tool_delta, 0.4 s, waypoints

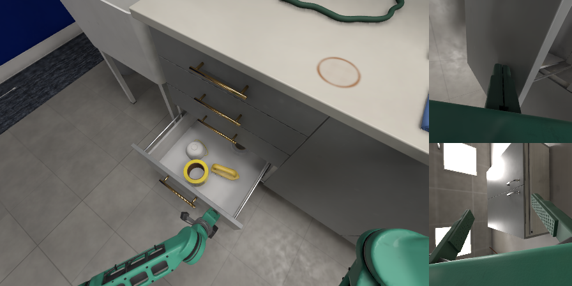R 421 128 -25, 69 -73 4, 61 61 51, 104. L 1 816 75, 32 84 44, 55 -54 63, 0. Base. Head 26 64. Camera 1018, 0 90 44, 100 0 0

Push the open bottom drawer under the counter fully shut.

R499501501500500500500 L507585552486501500500 B500500500 E500500
